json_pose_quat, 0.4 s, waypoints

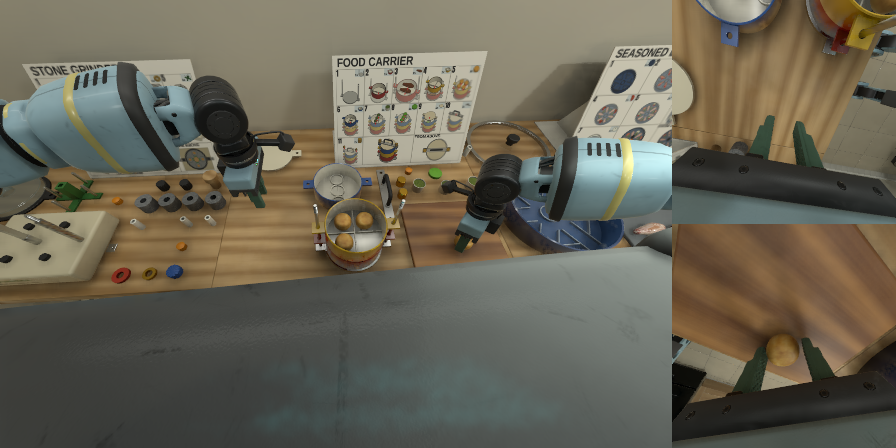R 366 -365 33, -14 -14 -98, 71 -71 0, 49. L 470 133 147, 0 0 -100, -100 5 0, 27. Base. Head -6 60. Camera 147 -7 558, 49 -5 -87, -10 -99 0
{"right": {"position": [0.366, -0.365, 0.033], "rotation": [0.037, 0.919, 0.382, -0.090], "gripper": 0.049}, "left": {"position": [0.470, 0.133, 0.147], "rotation": [0.001, -0.690, 0.724, 0.000], "gripper": 0.027}, "base": [0.000, 0.000, 0.000], "head": [-0.101, 1.051]}

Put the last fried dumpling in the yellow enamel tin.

{"right": {"gripper": 0.041}, "head": [-0.099, 1.050]}
